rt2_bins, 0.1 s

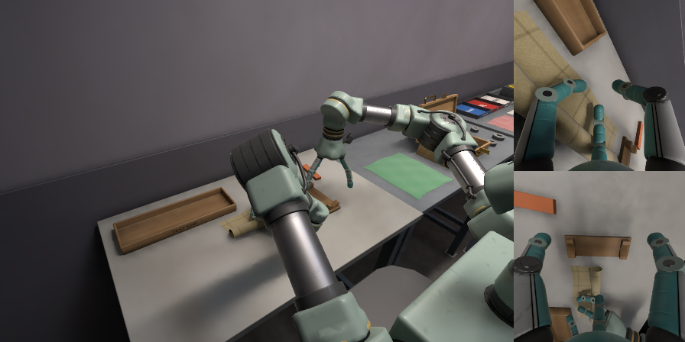R 544 -229 93, 0 0 -100, -88 47 0, 142, tips 0 -83 146, 71 41 147, -71 41 146. L 606 -20 42, 88 -3 -47, 47 -2 88, 45, tips 0 30 146, 26 -16 147, -26 -16 146. Base. Camera 47 394 618, 68 -48 -55, -56 -83 2

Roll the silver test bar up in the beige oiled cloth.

0 128 128 128 128 128 128 0 128 128 128 128 128 128 128 128 128 127 128 130 128 128 128 173 128 128 128 128 128 128 128 128 128 128 128 128
